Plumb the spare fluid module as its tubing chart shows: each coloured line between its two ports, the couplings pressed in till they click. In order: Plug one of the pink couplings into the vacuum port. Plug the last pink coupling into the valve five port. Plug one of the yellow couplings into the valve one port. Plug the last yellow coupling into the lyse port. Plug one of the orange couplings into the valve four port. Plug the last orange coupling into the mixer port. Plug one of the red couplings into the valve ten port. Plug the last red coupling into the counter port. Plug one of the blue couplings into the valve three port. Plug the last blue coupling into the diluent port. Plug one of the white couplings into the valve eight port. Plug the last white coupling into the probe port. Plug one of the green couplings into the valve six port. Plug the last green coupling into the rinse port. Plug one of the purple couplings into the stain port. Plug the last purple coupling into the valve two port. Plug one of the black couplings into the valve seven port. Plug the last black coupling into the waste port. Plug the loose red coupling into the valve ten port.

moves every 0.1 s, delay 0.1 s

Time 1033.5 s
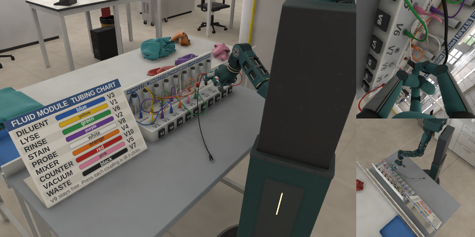C533 R535654567435552556464414537014t500530607i506504648m491505650e596633487

R500519503
R500513502
hold
R500502500
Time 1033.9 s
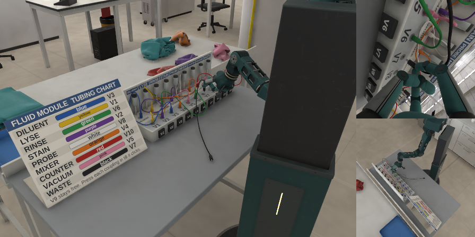C533 R534661568435552556464414538014t500529607i506504648m491505650e597633487

hold
hold
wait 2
R499504503499500500500
R498508505499500501500
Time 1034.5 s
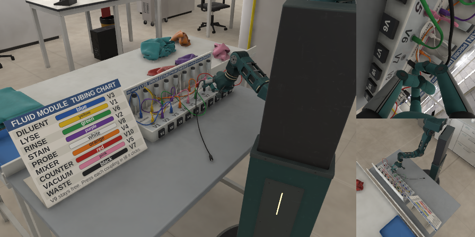C533 R534661568435552556464415538014t500530607i506504648m491505650e597633487

R498508506
R498506506
R498505506
R499505505
